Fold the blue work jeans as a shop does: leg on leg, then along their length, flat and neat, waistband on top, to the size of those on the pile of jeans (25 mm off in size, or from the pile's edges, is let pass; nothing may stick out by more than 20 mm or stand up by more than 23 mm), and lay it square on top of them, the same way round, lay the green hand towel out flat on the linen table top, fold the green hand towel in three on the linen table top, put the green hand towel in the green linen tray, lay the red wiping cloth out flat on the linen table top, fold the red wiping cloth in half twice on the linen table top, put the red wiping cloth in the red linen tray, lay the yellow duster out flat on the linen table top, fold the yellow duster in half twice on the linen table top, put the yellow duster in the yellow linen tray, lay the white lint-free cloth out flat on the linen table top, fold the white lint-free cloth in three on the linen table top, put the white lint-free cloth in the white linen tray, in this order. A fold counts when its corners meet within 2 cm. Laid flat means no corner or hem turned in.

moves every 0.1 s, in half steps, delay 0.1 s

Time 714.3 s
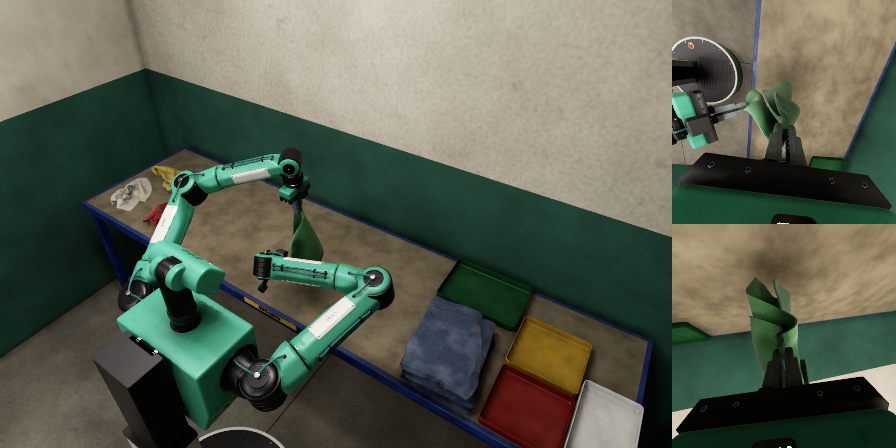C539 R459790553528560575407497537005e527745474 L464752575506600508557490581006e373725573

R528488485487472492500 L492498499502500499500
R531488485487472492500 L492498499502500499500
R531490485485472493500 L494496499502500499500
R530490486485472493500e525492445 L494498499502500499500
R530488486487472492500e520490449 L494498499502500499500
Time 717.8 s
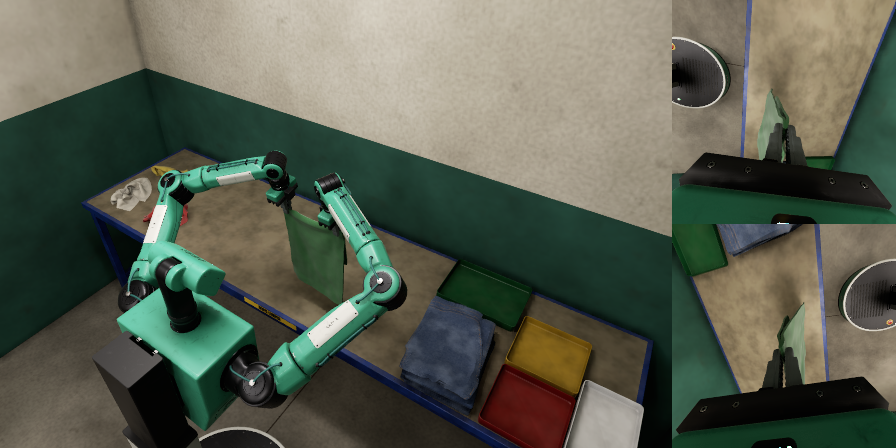C539 R500752546512598517444521420005e529721454 L455752577512598517556479580006e361726576

hold
hold
hold
hold
hold
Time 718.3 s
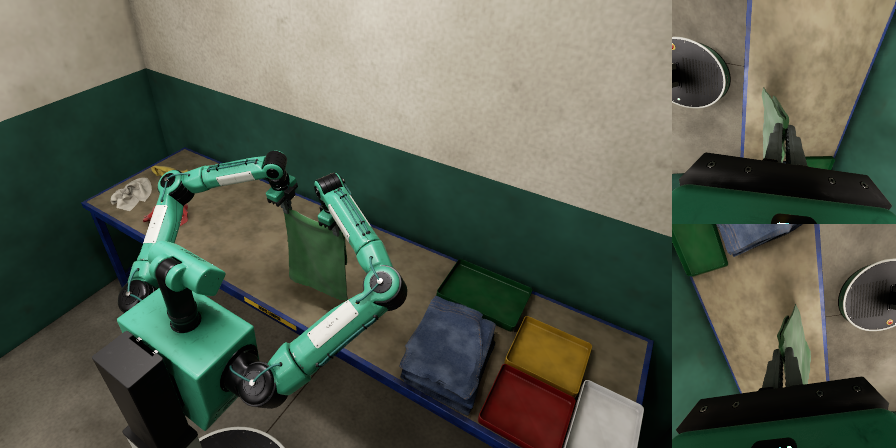C539 R500752546512598517444521420005e529721454 L455752577512598517556479580006e361726576

B501498500
B504494500
B508488500
R505500497498498501500 B511482500
B515477500
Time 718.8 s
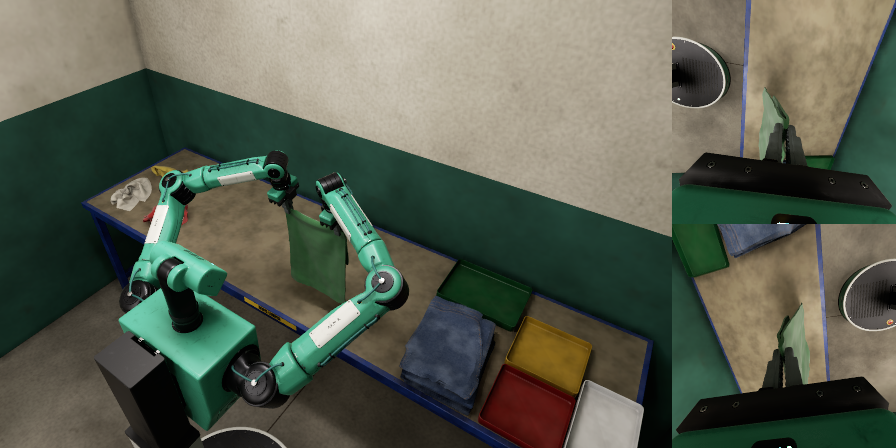C539 R502752546512598517444521420005e532721454 L457752577512598517556479580006e364727576

B519471500
B522465500
B525460500
L502498496 B528457500
B530453500
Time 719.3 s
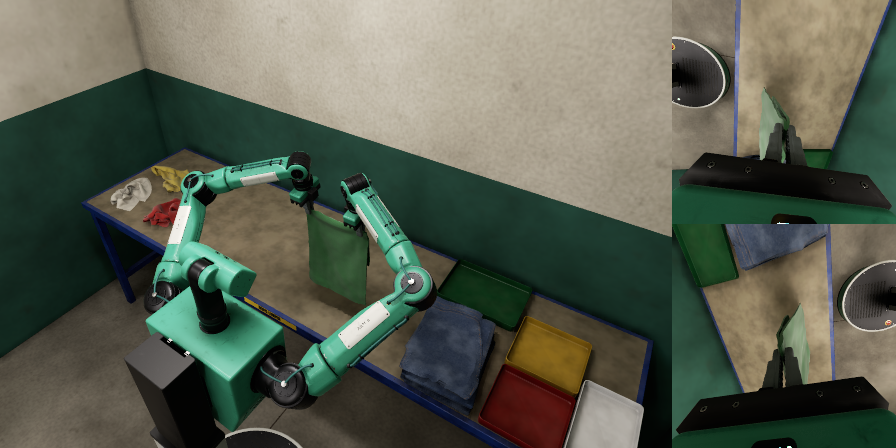C539 R519752545511598517444520420005e552722453 L475752576512598517556479580006e384727575

B532449500
B535445500
B537442500
B538441500
B539439500
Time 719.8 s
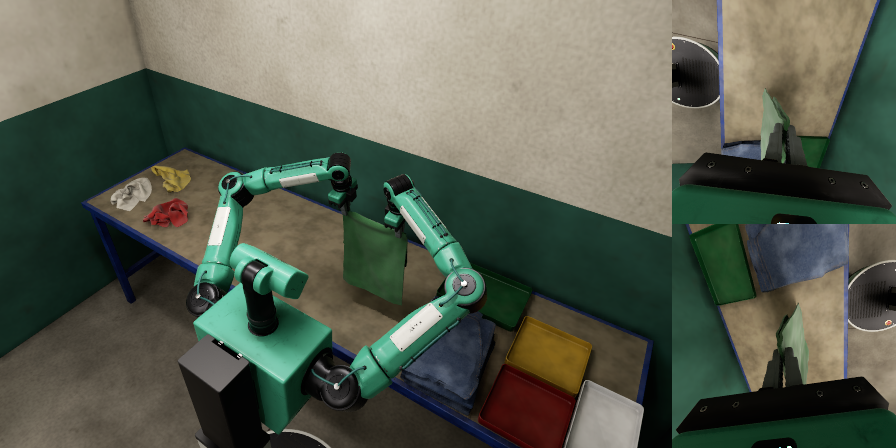C539 R555752543511598517444520420005e585722451 L511752574512598517556479580006e417727573

B539439500
B538439500
B539438500
B538440500
B537442500
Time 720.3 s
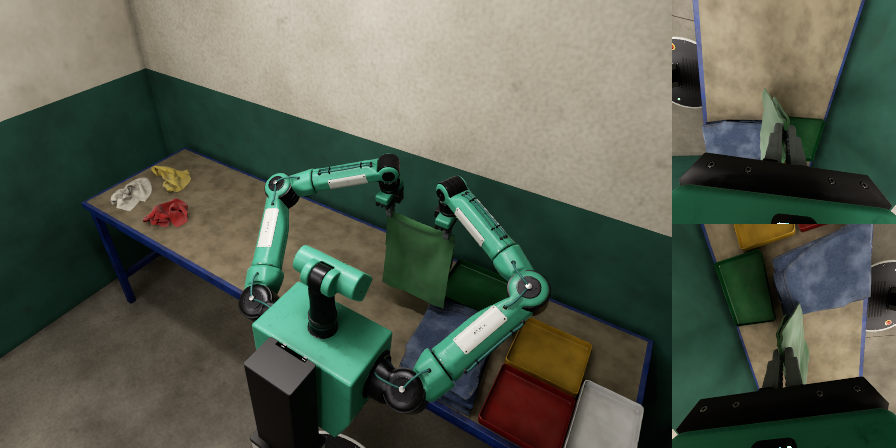C539 R595752541511598517444520420005e625722449 L550752572512598517556479580006e456727571

B536443500
B535446500
B532450500
B530453500
B527457500
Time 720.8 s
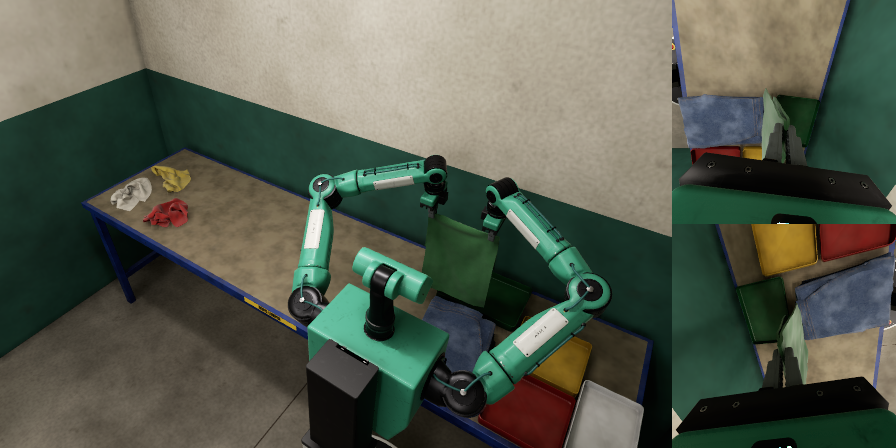C539 R631753539511598517444520420005e660722447 L587752570511598517556480580006e491726569

B524462500
B521467500
B518472500
B514478500
B510484500
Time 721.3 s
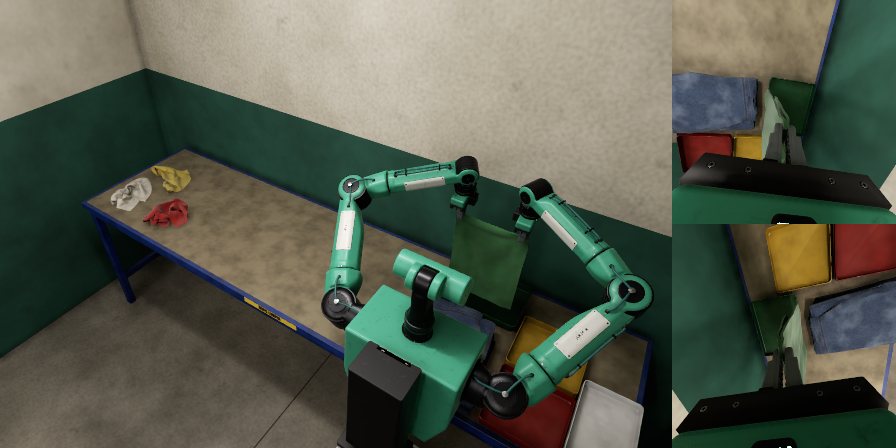C539 R654752538511598517444520420005e683721446 L610752569511598517556480580006e514726568

B507490500
B503495500
hold
hold
hold
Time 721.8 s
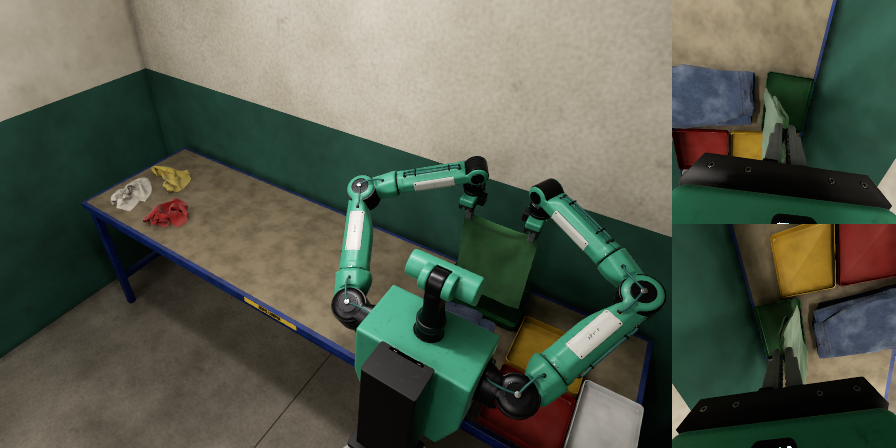C539 R660752538511598517444520420005e689721445 L615752569511598517556480580006e520726567

hold
hold
hold
hold
hold
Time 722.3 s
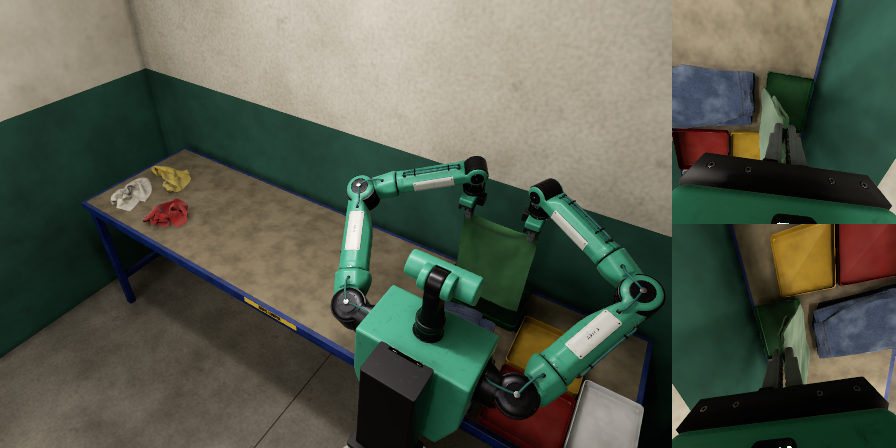C539 R660752538511598517444520420005e689722446 L615752569511598517556480580006e520727568

hold
hold
hold
hold
hold
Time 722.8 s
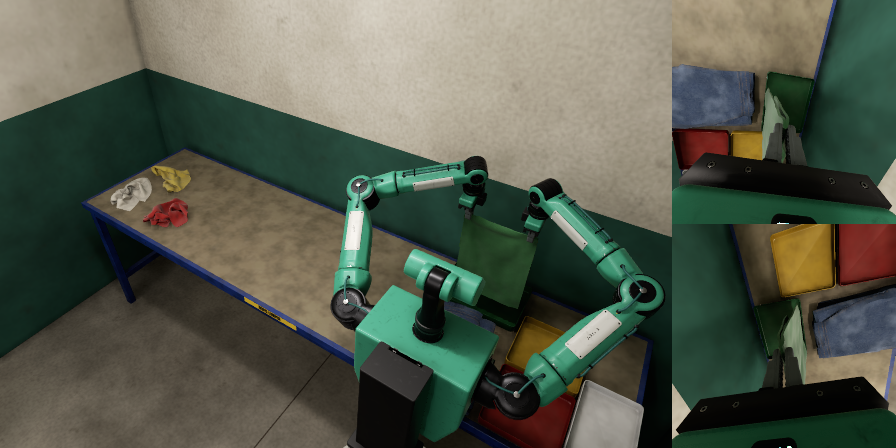C539 R659752538511598517444520420005e689722446 L615752569512598517556479580006e520727568

hold
hold
hold
hold
hold
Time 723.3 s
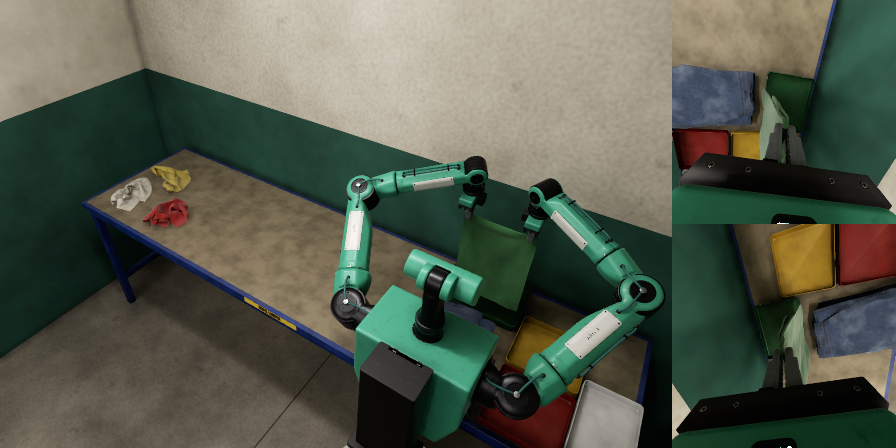C539 R659752538511598517444520420005e689722446 L615752569512598517556479580006e520727568

hold
hold
hold
hold
hold
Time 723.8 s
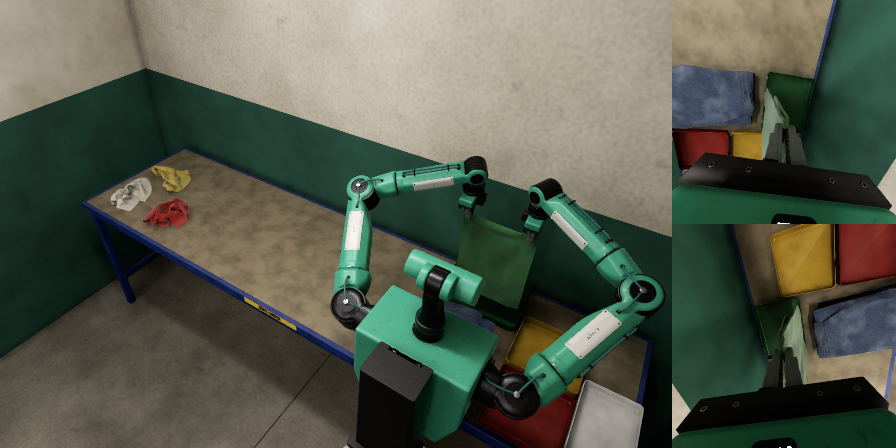C539 R659752538511598517444520420005e689722446 L615752569512598517556479580006e520727568

hold
hold
hold
hold
hold
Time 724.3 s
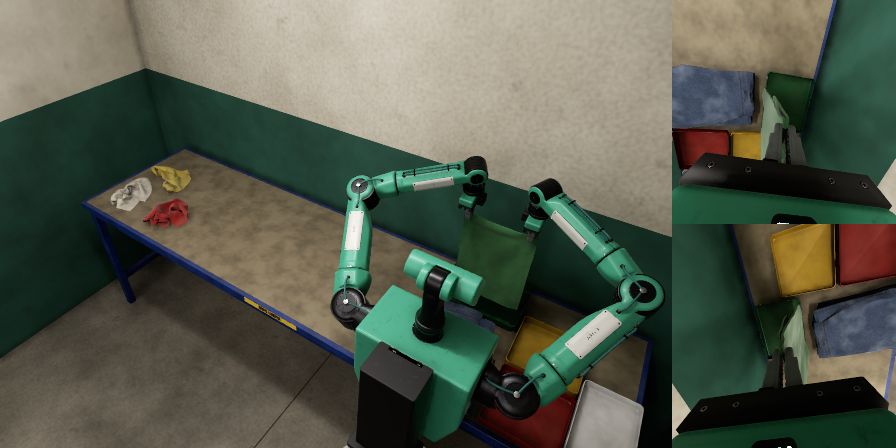C539 R659752538511598517444520420005e689722446 L615752569512598517556479580006e520727568

hold
hold
hold
hold
hold
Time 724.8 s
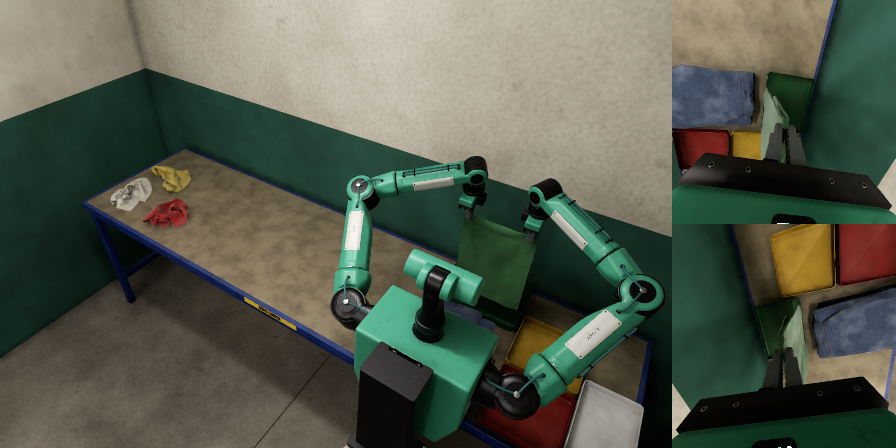C539 R659752538511598517444520420005e689722446 L615752569512598517556479580006e520727568

hold
hold
hold
hold
hold
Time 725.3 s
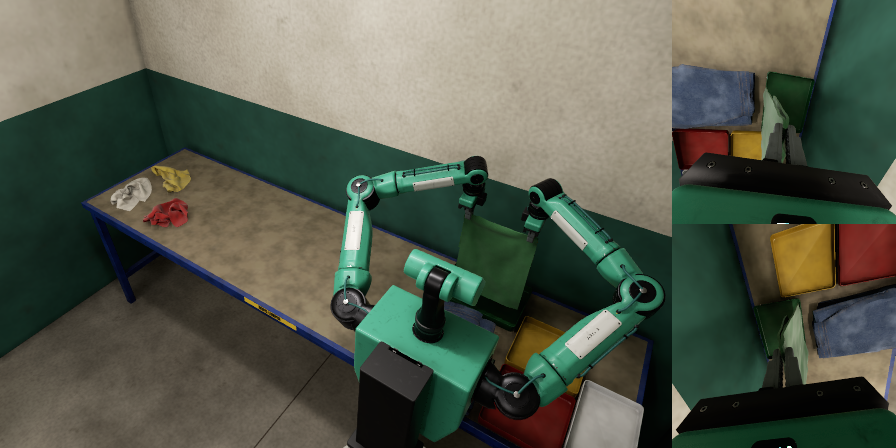C539 R659752538511598517444520420005e689722446 L615752569512598517556479580006e520727568

hold
hold
hold
hold
hold
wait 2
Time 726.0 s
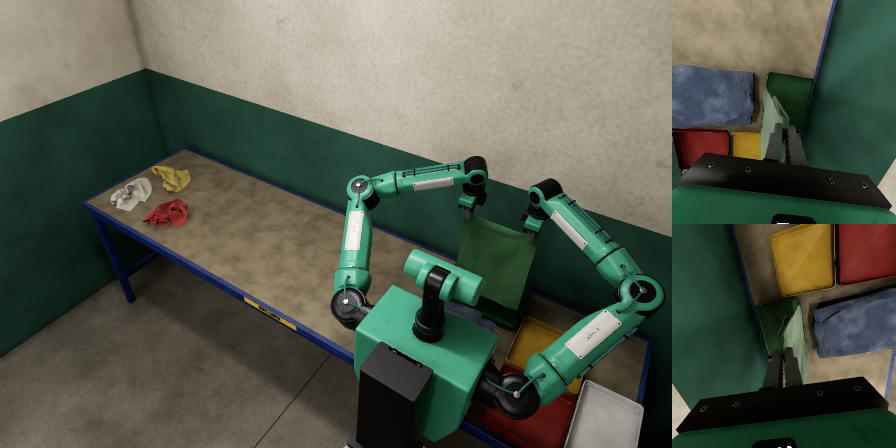C539 R659752538511598517444520420005e689722446 L615752569512598517556479580006e520727568

hold
hold
hold
hold
hold
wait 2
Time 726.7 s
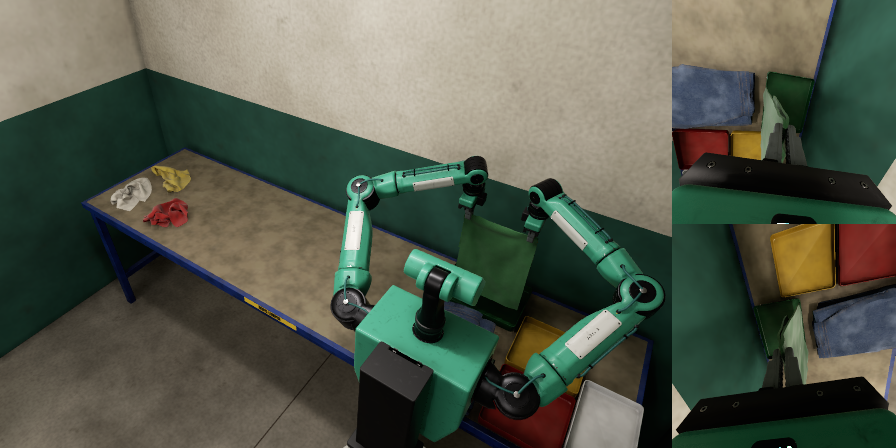C539 R659752538511598517444520420005e689722446 L615752569512598517556479580006e520727568

R499500498 L499500498
R498510501 L497510502
R497524507 L497524507502500499500
R498536511502500499500 L498538511
R498544514503500498500 L496544512502500499500
R498546514 L496546512503500498500
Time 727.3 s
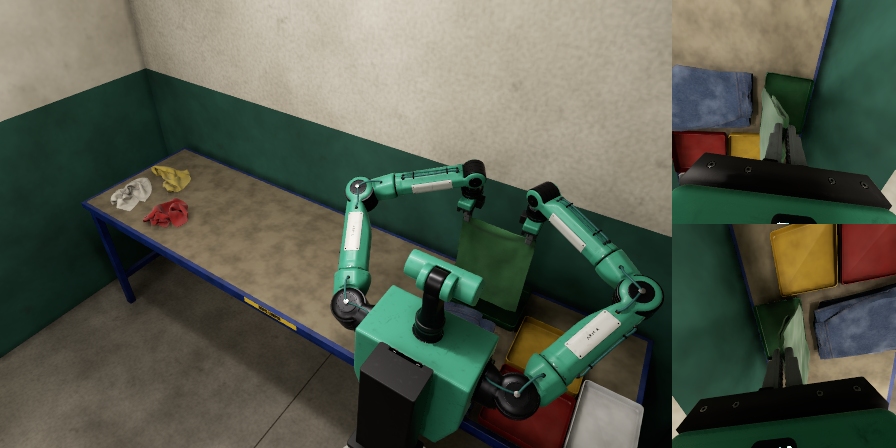C539 R659757540512598517444521420005e690724447 L615757570512598518556479580006e519729569

R496546512503498498500 L498546511
R496546512e503516510 L498548511502498499500e494522509
R498546511503500498500 L498548511503498498500e494520509
R499548508 L499548508e496524508
R502550506 L500548507e499526508
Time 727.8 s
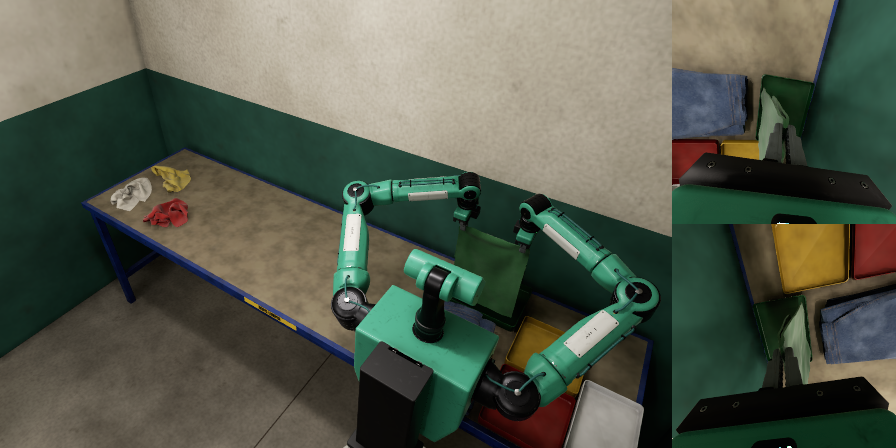C539 R659770544513597520445524420005e691728449 L615771574513597520555476580006e516736572

R503548505502498499500 L502550506502500499500e501526509
R502546503 L502546503e501524509
R501538502502500499500 L503538500502500499500e502520506
R501526502 L500526500
R499514498 L499512498502500499500
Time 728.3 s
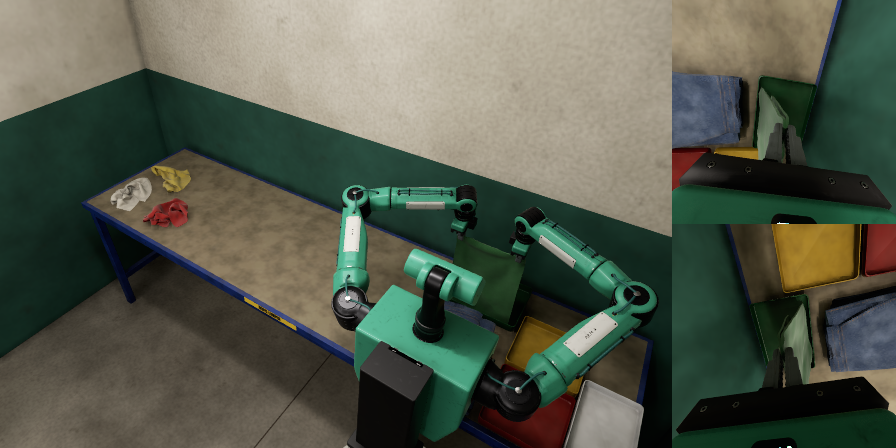C539 R660783546514597521445525421005e693734450 L615784576514597521555475580006e516741574

hold
hold
R499496498
L499498498
R501500502502498499500 L502500503
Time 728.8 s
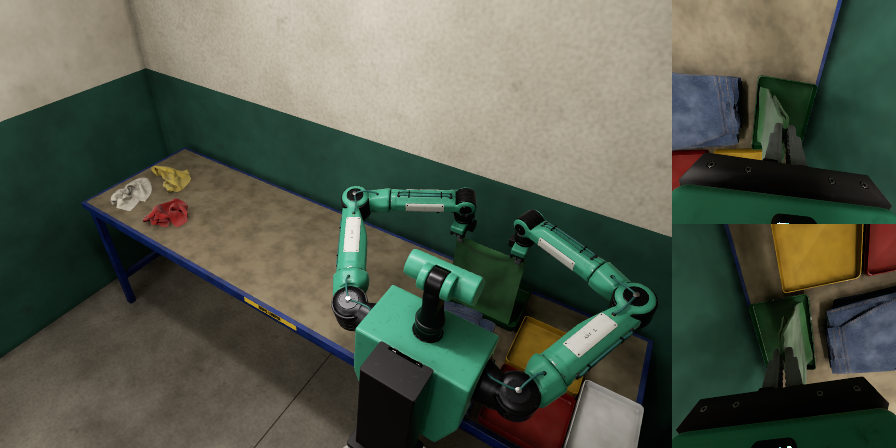C539 R660785546514597521445525421005e693735451 L615786576515597522555474580006e515742574

R507504510503498498500 L507506510502500499500
R514508517502500496500 L513510518503500498500
R519510526502500496500 L519512526503500498500
R522510531505500497500 L522510531505500497500
R523508533507500495500 L522506531505500497500
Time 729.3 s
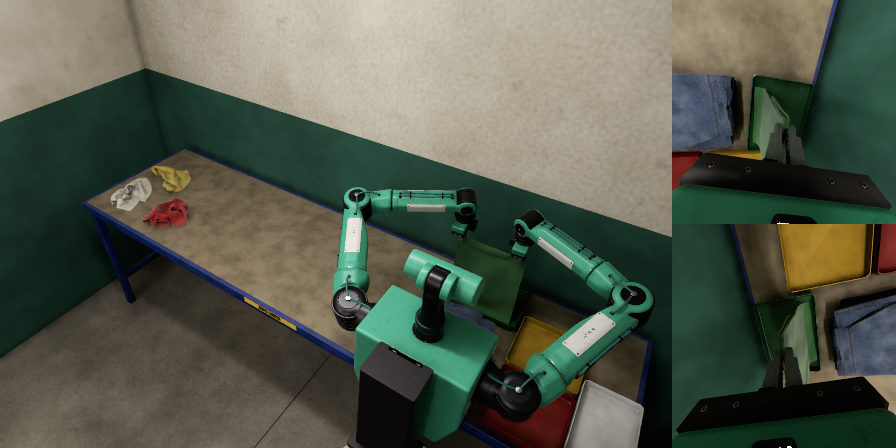C539 R663787550516596522445527421005e693736453 L618788580515596523554472579006e517744574

R522506531507500495500 L522504531505500497500
R522504531505500497500 L522504531507500495500
R524506530505500497500 L522504531507500495500
R524508530507500495500e493508517 L522508531505500497500e520504498
R521512529507498495500e492508516 L521512529505500497500
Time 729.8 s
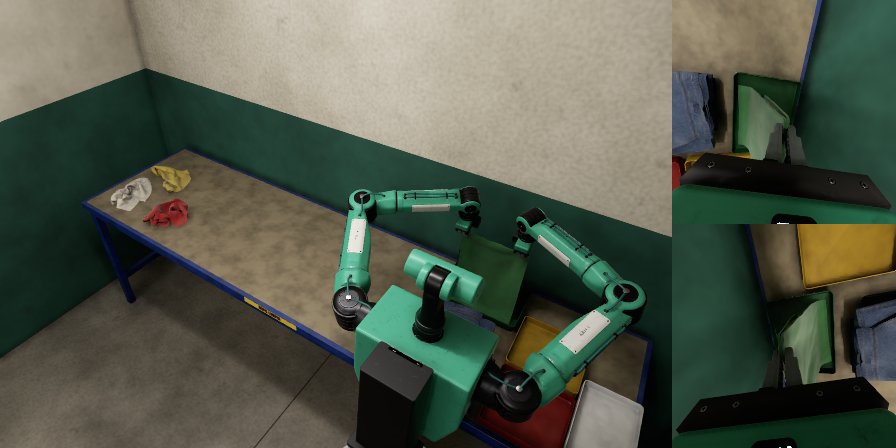C539 R669790559519595526446532422005e691740457 L625790590519594527553467578006e522746574

R520514528505498497500 L521514529505500497500
R520518528505500497500 L521516527505500497500
R520520528505500497500 L521518527505500497500
R517518524505500497500 L516518523505500497500
R513512518505500497500 L511512519
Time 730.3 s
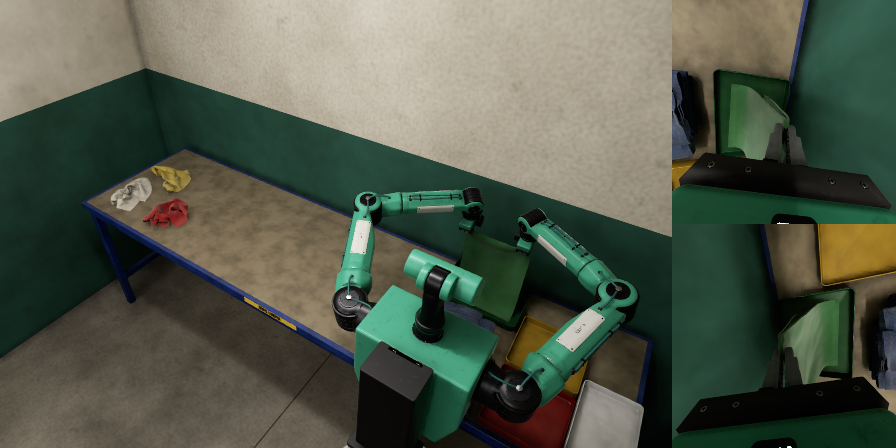C539 R674794567521593530447536423005e690743461 L630794597521593530553463577006e526749574

R507506510 L507506510503500498500
hold
hold
hold
hold
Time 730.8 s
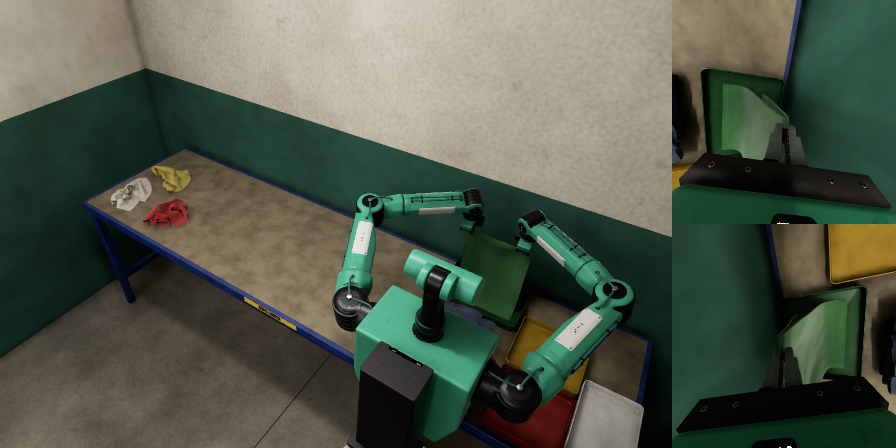C539 R677797571522592532448539424005e689744462 L633797601522592532552461576006e527750574

hold
hold
hold
hold
hold
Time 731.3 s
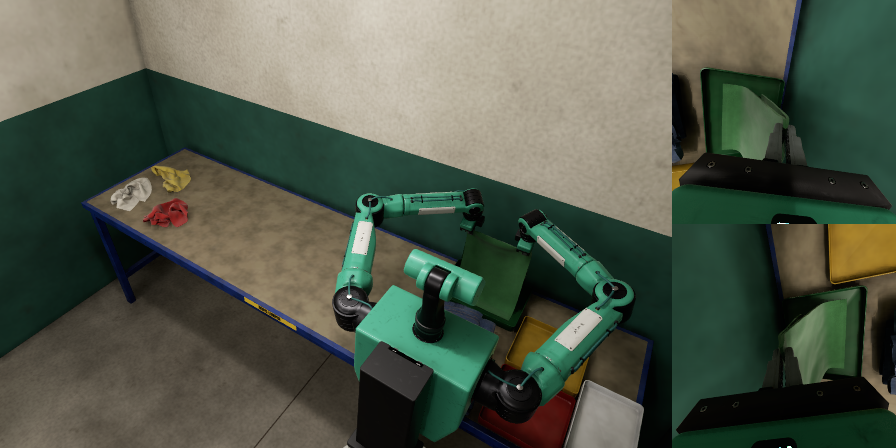C539 R677797571522592532448539424005e689744462 L633797601522592532552461576006e527750574

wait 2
R501506502 L501506502
R506514505502500499500 L505514507
R510522510 L510522510
R512524514 L512526514
R512526514503500498500 L510528515502502499500
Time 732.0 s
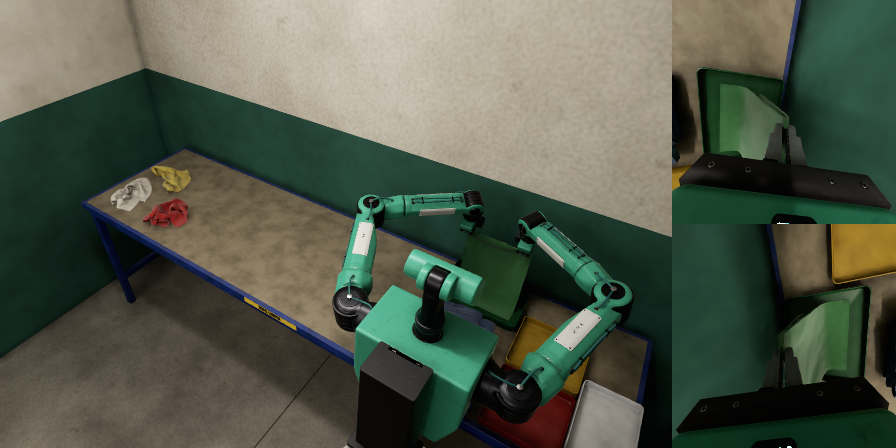C539 R678800572522592532448539424005e689746463 L634800603522592532552461576006e529752574

R509526513e493516515 L510528515e519514499
R509526513e492516516 L512528514
R510526515e491520519 L512528514502500499500
R512530514e493524517 L510530515
R509530513e491524519 L510530515
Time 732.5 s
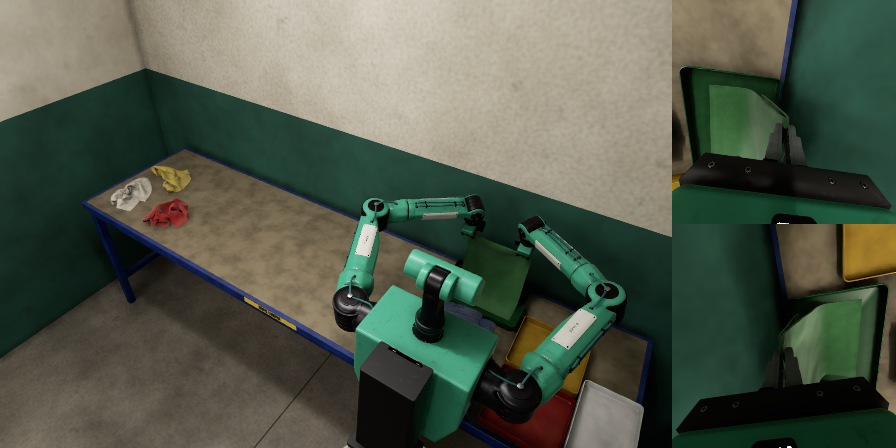C539 R682807576523592533448540425005e688750467 L637808607523592533552460575006e532756574

R508530511e490524517 L509530513
R509530513502500499500e490526517 L510530510
R509528513e490524517 L508530511
R509526513 L508528511
R507524510 L506524508
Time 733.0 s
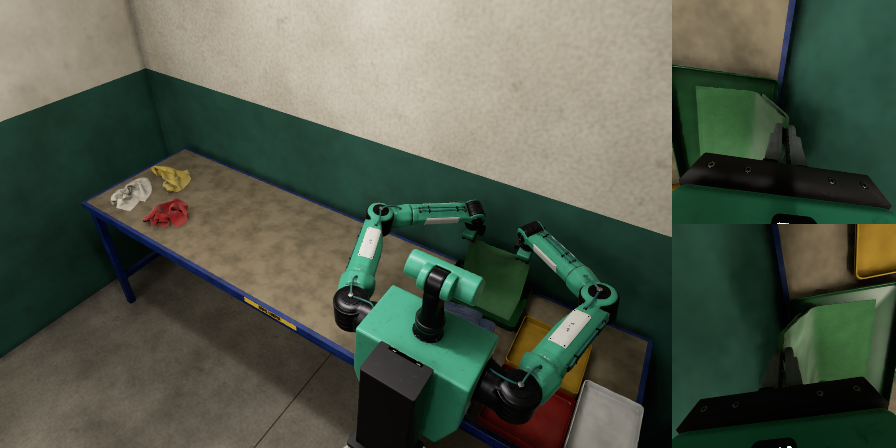C539 R685816581523591533448541425005e686756470 L640817611523592533552460575006e536761574

R505514507 L505514507
R503506500 L501506502
L499500498
hold
hold
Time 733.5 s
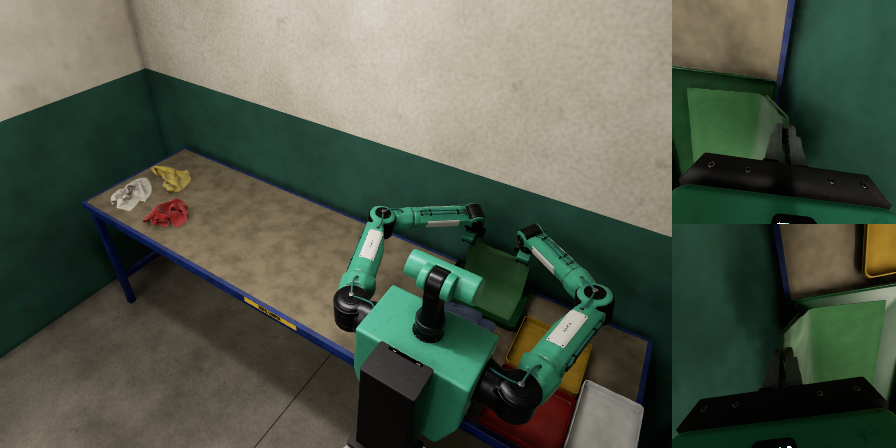C539 R686821583523591533448541425005e685758472 L642821613523592533552460575006e538763573

hold
hold
hold
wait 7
R498498497 L498498497
R494504492 L494504492
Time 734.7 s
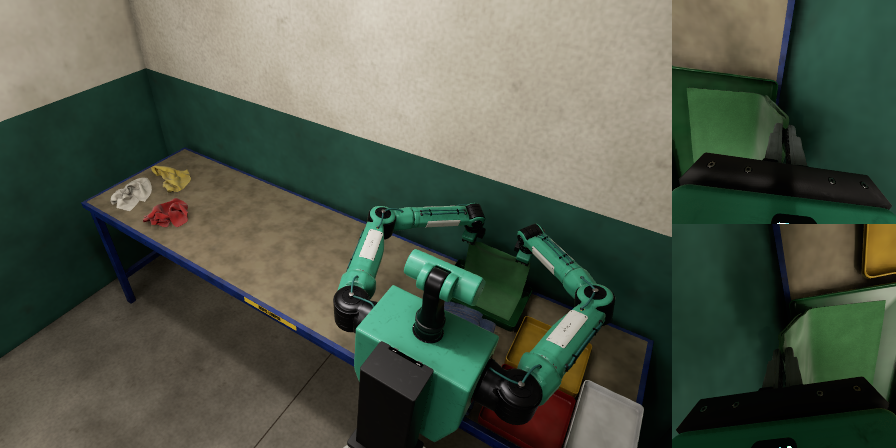C539 R686821582523591533448541425005e685758472 L642821613523592533552460575006e538763573

R490510485 L490510485
R486516480 L488514479
R485518476 L485518476
R486520473 L483520476
R484522474 L484522474
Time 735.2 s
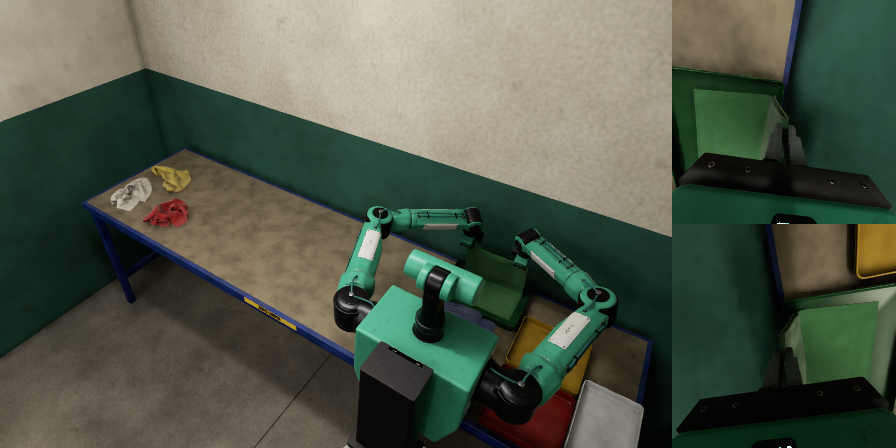C539 R683824579523591534448541425005e687759469 L639825609523591533552460575006e535765574

R485522476 L487522475
R487522475 L487522478e494506502
R485522476 L485522476
R483520476 L485522476
R481522474 L484524477
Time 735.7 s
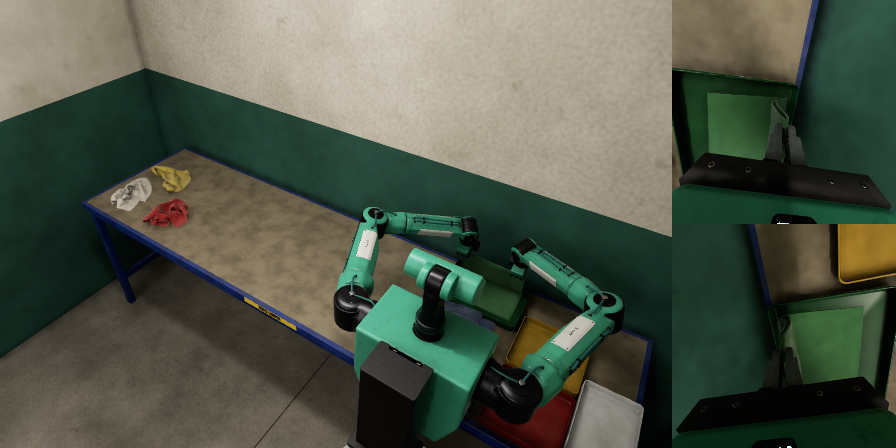C539 R680830573523591534448541425005e691761466 L636831603523591533552459575006e531766576

R484522474 L484522477
R485524476e504508495 L485522476
R485524476e504506495 L485522476
R485522476 L487522478
R487524475 L487522478
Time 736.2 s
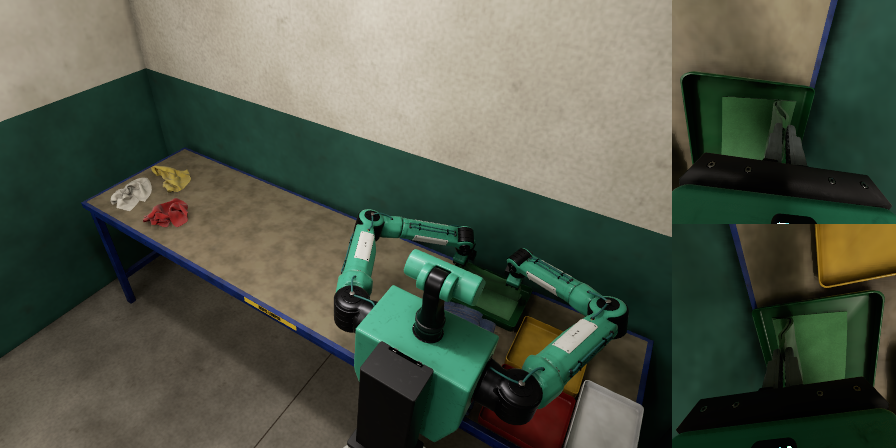C539 R676837566523591534448541425005e693762463 L632838598523591533552460575006e527769576

R487526475498500501500 L487526478
R487524478 L486526480498500501500
R485526479498500501500 L486526480e500508500
R488526479498500501500 L488528479498500501500
R489526478498500501500 L488528479497500502500
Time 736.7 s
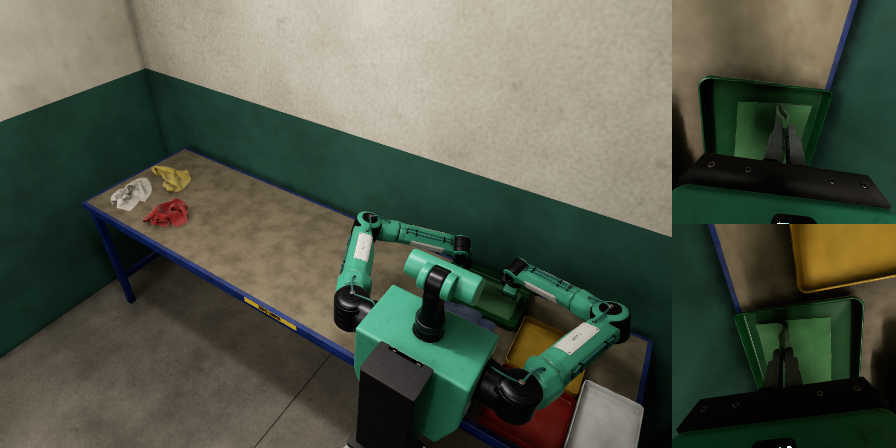C539 R672845561522592532448539424005e694765461 L628845592523592532552460575006e525772577

R489526478498500501500 L488526479
R488528479497500502500e500512500 L488528479498500504500
R486528480497500502500e498512504 L486528480498500504500
R486528480497500502500e498514504 L487528482495500503500
R488528479495500503500 L487528482495500503500
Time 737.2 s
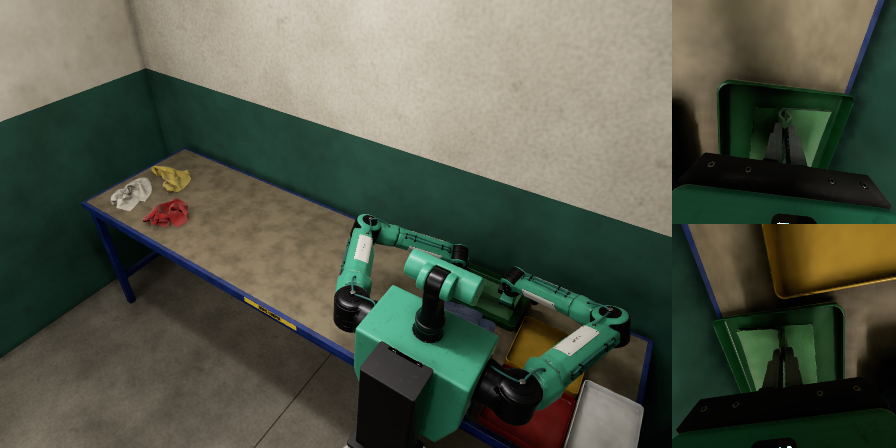C539 R669853555521593530447536423005e695768460 L625853587520593530553464576006e525775577

R491522484495500503500 L490522483495500503500
R492516489497500502500 L492514486
R495508493 L497506492
hold
hold
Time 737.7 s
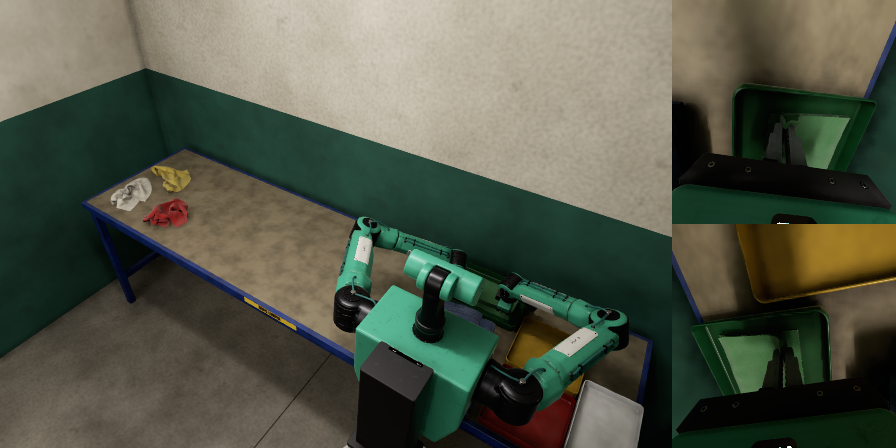C539 R667858552519594527446533422005e695771460 L623859584518595527554467577006e525778576

hold
R498498497 L499498498
R495504493497500502500 L497504495497500502500
R493510490495500503500 L494510492495500503500
R493512490493500505500 L493512490495500503500
R493510490495500503500 L493510490495500503500
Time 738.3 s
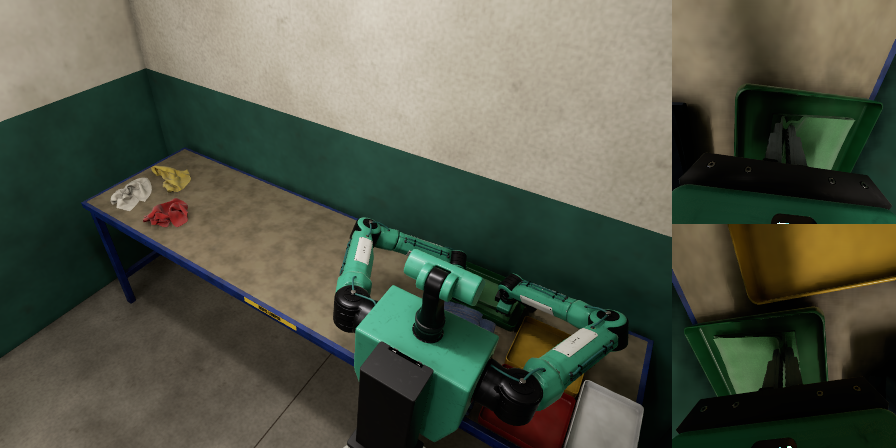C539 R666860551517595525446530422005e695772460 L623861583517595525555470578006e525779576

R494506492497500502500
L499500496498500501500
hold
L499500498
hold
hold
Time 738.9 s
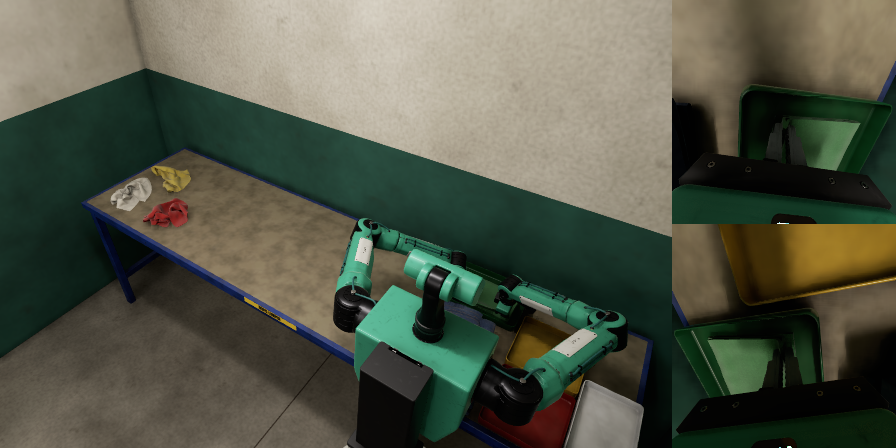C539 R665861550516596523445528421005e695773460 L622862582515596523555472579006e525780576

R500498497498500501515 L499498498498500501505
R499498496497500502508 L498498497498500501507
L498500497498500501500
R498498497498500501503 L498500497497500502507
R498498497497500502500
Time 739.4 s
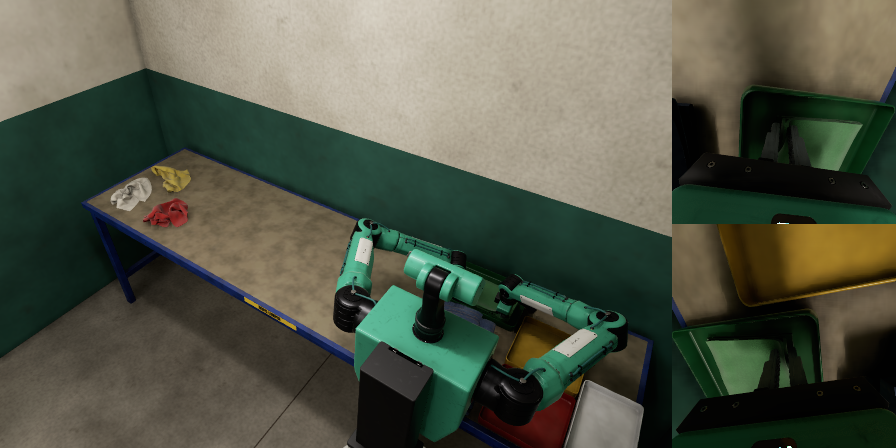C539 R665861550515597522445526421014e695773460 L622862582514597522555474579020e525780576

R497500495497500502500 L498498497497500502500
R495500493493500505500 L495498493493500505500
R494498492490500507500 L493498490490500507500
R495498493489500508500 L492500489489500508500
R495500493487500509500 L493500490487500509500
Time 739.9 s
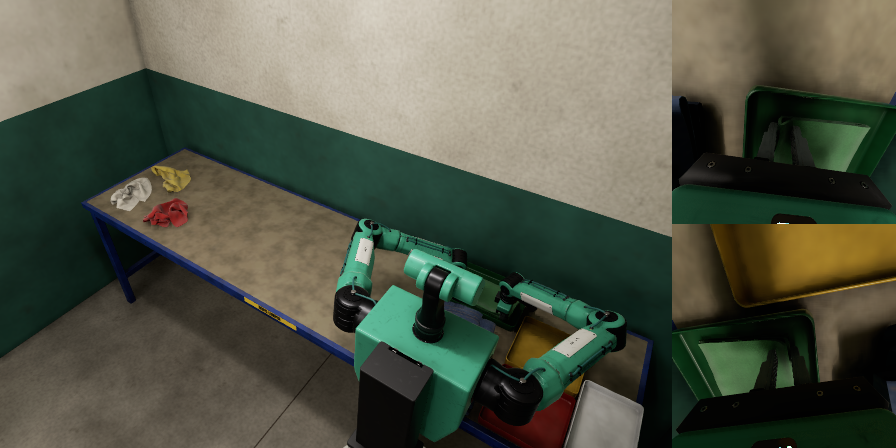C539 R664862549510598515444519419020e695774460 L621862581510598515556482581020e526780576

R494500492487500509500 L493498490487500509500
R494496492489500508504 L493496490489500508504
R497482495493500505500e494492509 L495482493493500505500e512490499
R499468498 L500468497
R499460498 L502460499500500500500
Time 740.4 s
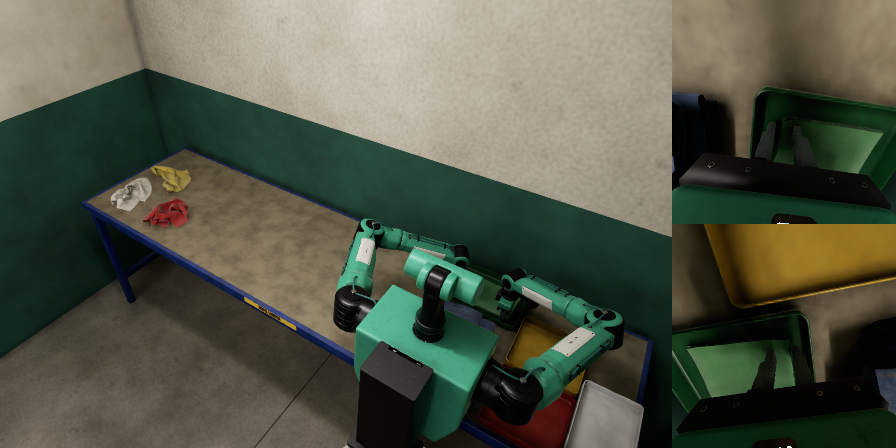C539 R664860548504600506443507418024e694774462 L620860579504600506557493582024e528780576

R500460500 L499462498
R501460502 L500462500
R503462500498500501505 L500460503500500500504
R510456497500500500500 L493454507502500499500
R520448493503500498500e508472487 L488448514503500498500
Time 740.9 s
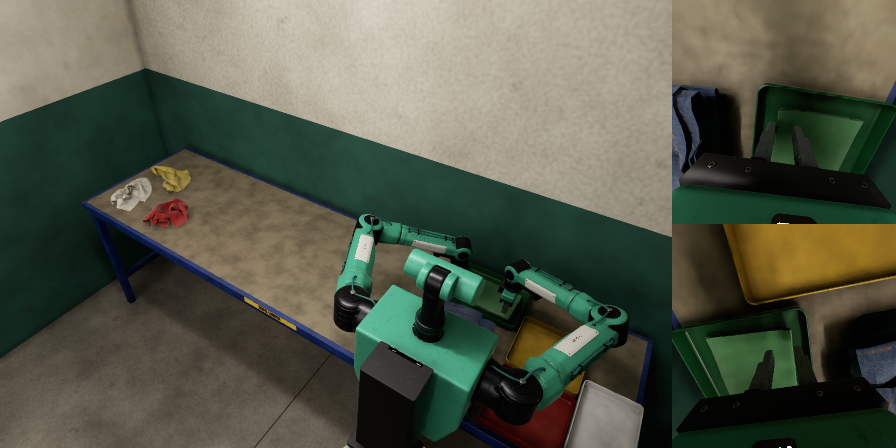C539 R664849548504600506443507418029e694769461 L620850580504600506557493582028e527775576

R523444491505500497500e510470483 L483446517503500498500
R523444491505500497500e509472481 L483446517503500498500
R523450491503500498500e507478483 L483448517503500498500e481474504
R526448491503500498504e509478481 L484448519503500498500
R526446491503500498500 L484444519505500497505
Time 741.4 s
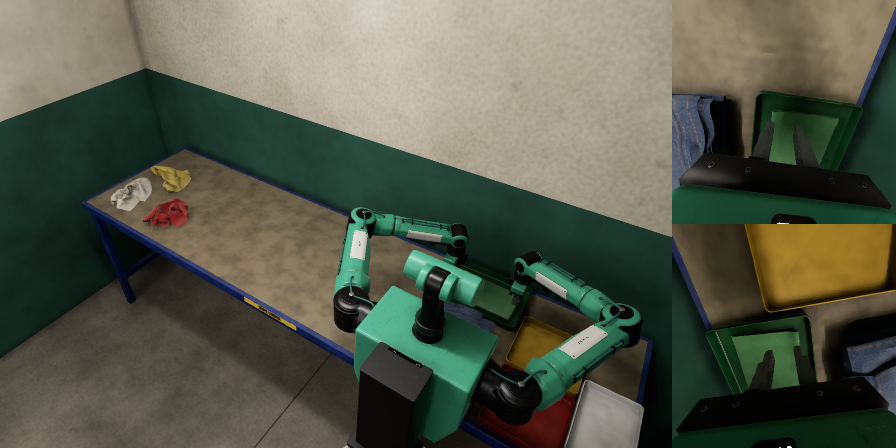C539 R671835546506599510443511418029e697761455 L616836585506599509557489581028e521768577

R523452491503500498497 L484450516
R514470495 L490468510502500499497
hold
hold
R499498498
